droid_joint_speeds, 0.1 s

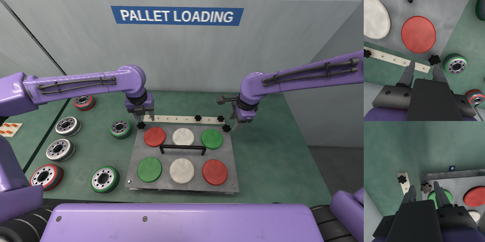R joints 151 22 15 120 -28 -49 136, 436 -221 143, 0 0 -100, -100 -6 0, 48. L joints 110 45 67 112 -52 -92 -83, 457 155 148, -1 0 -100, -12 99 0, 48. Torso joints 804. Base. Head 0 57. Camera 120 1 647, 54 0 -84, 0 -100 0

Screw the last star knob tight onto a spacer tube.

[-0.05, 0.54, 0.11, -0.06, -0.34, -0.44, -1.17, 0.49, 0.14, -0.44, -0.18, -0.28, 0.16, 0.24, 1.35, 0.53, -0.003, 0.000, 0.000, 0.00, 0.00, 0.00]
